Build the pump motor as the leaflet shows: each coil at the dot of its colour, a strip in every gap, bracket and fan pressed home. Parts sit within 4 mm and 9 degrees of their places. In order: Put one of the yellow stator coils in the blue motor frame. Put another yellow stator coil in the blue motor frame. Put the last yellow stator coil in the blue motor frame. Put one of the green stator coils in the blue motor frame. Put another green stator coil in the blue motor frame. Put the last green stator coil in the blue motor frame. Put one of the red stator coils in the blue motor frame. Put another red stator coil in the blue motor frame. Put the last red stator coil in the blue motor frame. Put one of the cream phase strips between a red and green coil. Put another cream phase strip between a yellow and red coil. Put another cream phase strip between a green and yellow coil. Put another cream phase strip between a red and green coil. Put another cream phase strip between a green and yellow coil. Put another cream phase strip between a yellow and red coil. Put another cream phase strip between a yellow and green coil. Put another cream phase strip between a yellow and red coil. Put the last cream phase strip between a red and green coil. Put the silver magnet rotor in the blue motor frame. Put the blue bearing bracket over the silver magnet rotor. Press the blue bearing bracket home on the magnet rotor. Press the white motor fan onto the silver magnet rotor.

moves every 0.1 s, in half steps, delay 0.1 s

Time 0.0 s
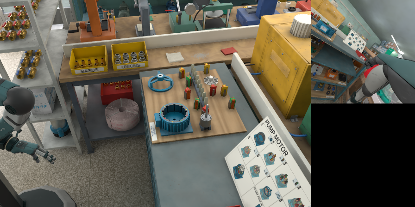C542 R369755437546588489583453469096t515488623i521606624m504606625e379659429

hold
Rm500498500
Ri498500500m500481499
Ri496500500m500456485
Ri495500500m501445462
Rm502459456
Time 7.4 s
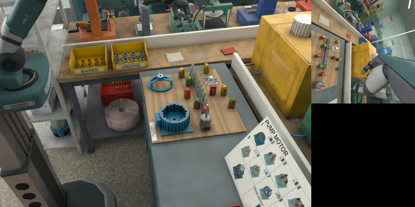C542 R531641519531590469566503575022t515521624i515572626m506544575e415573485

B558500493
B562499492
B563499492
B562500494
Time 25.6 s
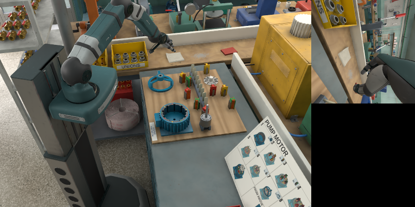C542 R521731622561578511490494599022t515521624i515572626m506544575e461626536

R536546453516554555500
R536548451518560555500
R540552447518562555500
R540552445518564551500
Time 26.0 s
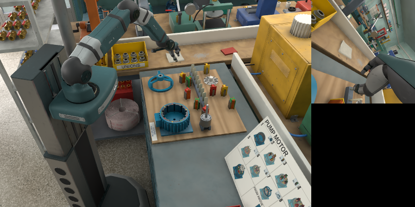C542 R527742611528596503535487593022t515521624i515572626m506544575e468630534

R536550447518562549500
R532546451515558543500
R527536460512546531500
R518524471508532521500
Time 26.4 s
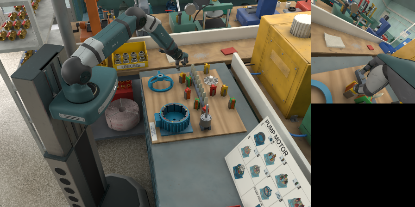C542 R533753601497600509575496566022t515521624i515572626m506544575e475637531

R511512483505518512500
R504504494
hold
hold
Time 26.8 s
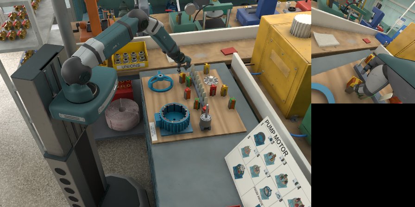C542 R535755599491599513582500557022t515521624i515572626m506544575e477639530

R500514498500498498500
R500528496
R502532496
R502528498
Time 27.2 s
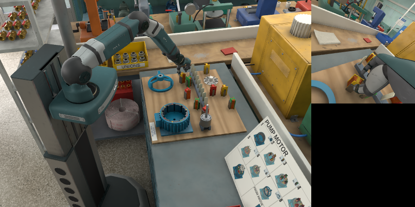C542 R535759598492599512581500558022t515521624i515572626m506544575e477641530

R500516500
hold
hold
Rt500505500i500494500
hold
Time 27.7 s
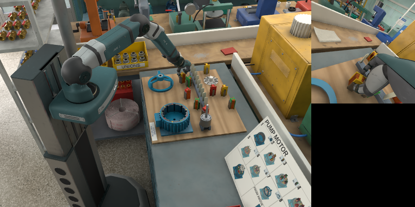C542 R535762598492599512581499558022t515521624i515572626m506544575e478644530

Rt500505500i500494499
Rt500504500i500494499
Rt500503500i500495500
Rt500503500
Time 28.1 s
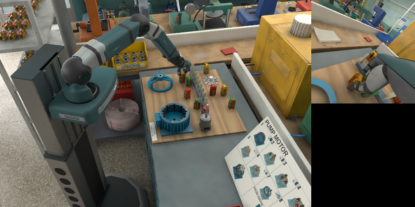C542 R535762598492599512581499558013t515527624i515565625m506544575e478644530

Rt500499500i500496500
Rt500502499i500498499m500500499
Rt500506499i501494498m500500497
Rt500510498i501492497
Rm500500497
Rt501509498i501492498m500500497
